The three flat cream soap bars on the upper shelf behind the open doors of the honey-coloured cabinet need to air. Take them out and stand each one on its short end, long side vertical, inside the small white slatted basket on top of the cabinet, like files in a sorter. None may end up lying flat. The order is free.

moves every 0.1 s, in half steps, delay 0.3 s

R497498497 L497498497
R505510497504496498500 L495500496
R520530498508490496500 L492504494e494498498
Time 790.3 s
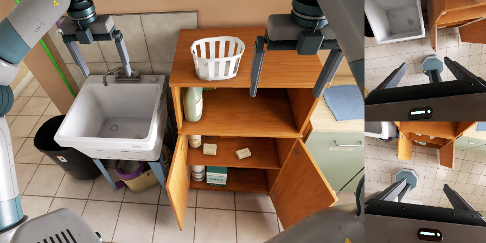C549 R552596349500600500600500491128e563568274 L432609395498600501600502491128e377582344

R541556500513480493500 L489512491e482494491
R559576504519474489500 L486518486e473490483
R573590505523468488500 L482526481e465488480
R579594507524466486500 L476532478e457490481
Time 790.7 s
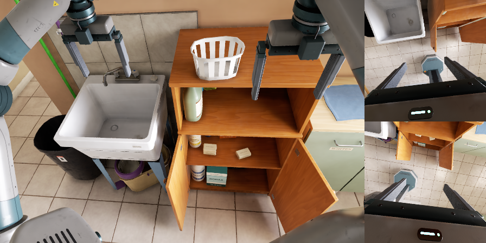C549 R554599349502600503600498494128e565569272 L432610395498600501600502491128e376582344

R579596507523464485500 L470540476
R575596509524466483500 L466544472
R571598511523466480500 L463548470
R568600508522466479500 L462548467
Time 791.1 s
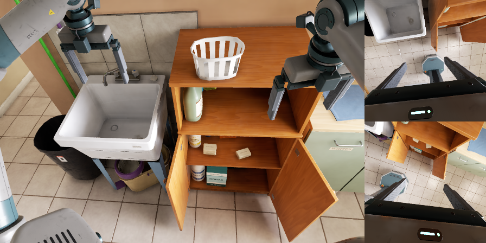C549 R568615350507598517599490513128e580580264 L429615392498600501600502491128e370579340

R567600505522466479500 L461550466
R566600504520468478500 L459550465e436516490
R563598507520468475500 L459550465e439516487
R562596512518470474500 L461550466e443516488
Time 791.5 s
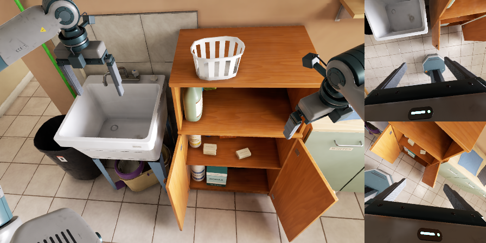C549 R581633352513594532592476531128e595599256 L423624387498600501600502491128e359580339

R558596514520470472500 L463548470e449518490
R554594515520472472500 L466546475
R550596517518472471500e517724527 L471540479
R550598517517474470500e498726524 L474532482
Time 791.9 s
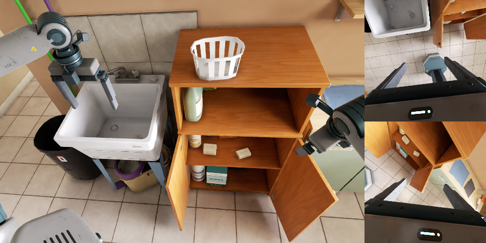C549 R593651354519586547580459544128e607625252 L417633382498600501600502491128e348583336

R551602513516476467500e477714512 L477524484
R549602509516476467491 L482518488
R548600508516478464500 L488510490
R545602511514480463489
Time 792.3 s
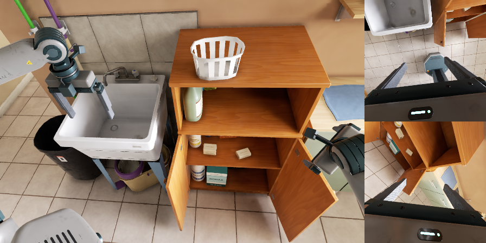C549 R602668358523576560563441551128e611664255 L412640378498600501600502491128e340586335

R540602517514480463500
R534602522513482462487 L498500499
R524602527514484460500
R513602531514484460497
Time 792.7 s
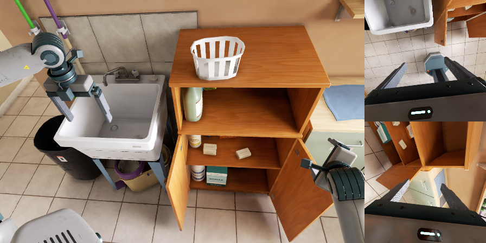C549 R610686360529564571541425552108e603698253 L410642377498600501600502491128e337587334

R503600538513486459500
R494598546511488458500
R481594559509492456500e430580501
R468588572508494458500e425582527
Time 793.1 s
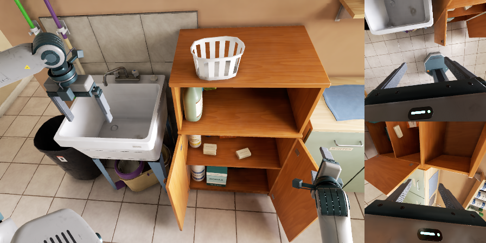C549 R615704366534551579516414548092e592718245 L410642377498600501600502491128e338587335

R454574583505496458500e422582555
R446554593503500458500
R447532601499504460500
R452510608496508461500
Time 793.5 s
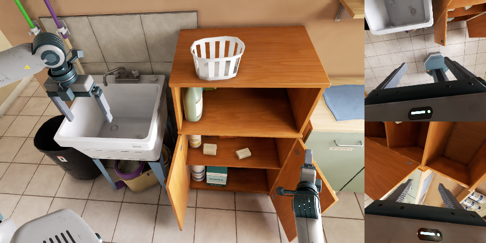C549 R612721376541537583491411544092e580731243 L410642377498600501600502491128e338587335

R465496598493508464500
R480490579494506469500 L498498496
R493490551495504481500
R498492524498502490500
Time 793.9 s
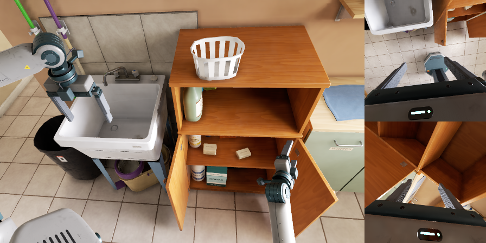C549 R604727394551527582471416546092e568743259 L410642377498600501600502491128e338587335

hold
hold
hold
hold
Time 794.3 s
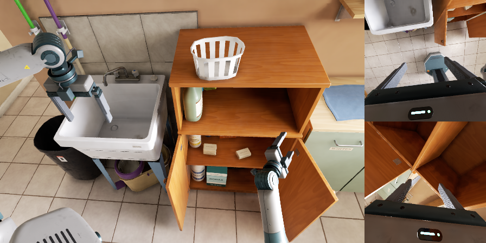C549 R602726403556523579463421549092e564744271 L410642377498600501600502491128e338587334

hold
hold
R498496496 L497498495
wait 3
L498498499
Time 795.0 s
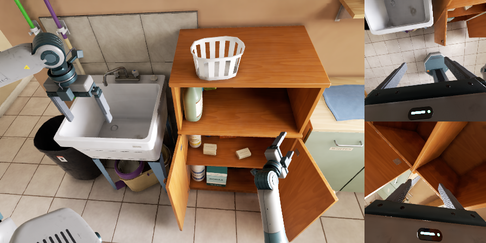C549 R602726403556523579463421549092e564744272 L410642377498600501600502491128e337587334

R500500497e492508504 L498500499
R500504497e492512504 L498504499
R498512499e493518505 L497512497e502514501
R498518499e499522504 L497520497e502522501
R498526499e499530504 L500528497e502532501
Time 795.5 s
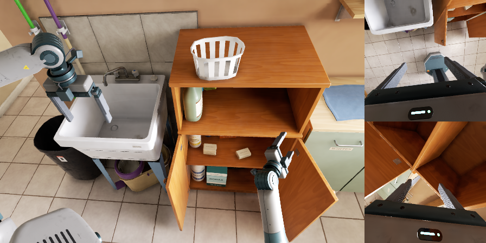C549 R602726403556523579463421549092e564744272 L410642377498600501600502491128e337587334

R498534499e500538503 L500536497e500540503
R498542499e500546503 L500544497e500546503
R498550499e499550502 L498552499e500552503
R500556497e497554500 L498558499e499556504
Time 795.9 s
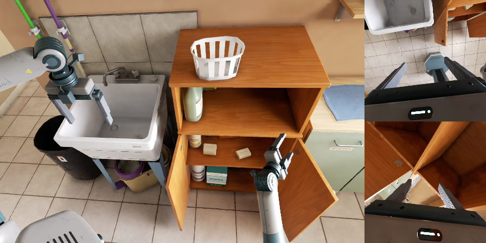C549 R602730403556523579463421549092e563748272 L410645377498600501600502491128e337590334

R500560497e496556499 L497560497e498558506
R500558497e496554499 L498558496e499558504
R498552499e497552503 L500552497e500554503
R498546499e499550504 L500550497e500552503
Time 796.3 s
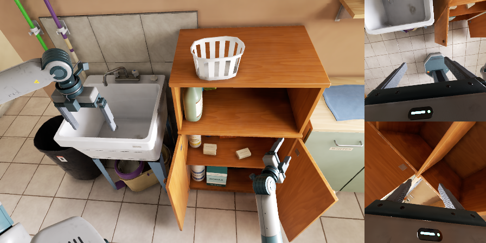C549 R602738403556523579463421549092e563757272 L410654377498600501600502491128e337599334

R498546499e499550504 L500548497e500552503
R500548497e499550502 L498550499e500552503
R500546497e500550503 L498548499e500552503
R500548497e500550503 L498550499e500552503
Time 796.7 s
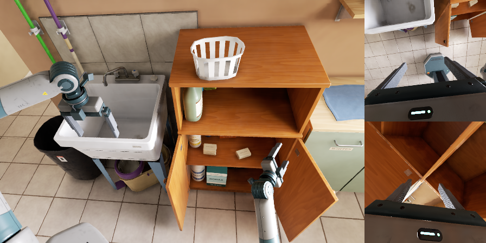C549 R602748403556523579463421549092e562766271 L410664377498600501600502491128e337608335

R498546499e500550503 L498548496e502552501
R498546499e500550503 L498546496e502552501
R498548499e500552503 L500548497e502552501
R498548499e500552503 L498548499e502554501
